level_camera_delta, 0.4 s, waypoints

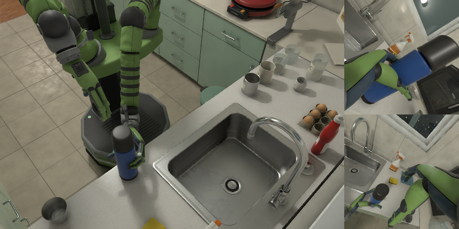R -230 658 606, 3 100 -4, 61 -5 -79, 115, tips 15 -24 142, 23 106 144, 6 106 144. L -186 931 582, -47 0 -88, -88 0 47, 72, tips 15 1 147, 23 -85 145, 6 -86 144. Camera 1046, 0 76 65, 100 -1 0

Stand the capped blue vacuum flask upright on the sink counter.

R450484506505491503501t500500500i500500500m500501500 L500499500500500500486t502476503i498525496m500512497
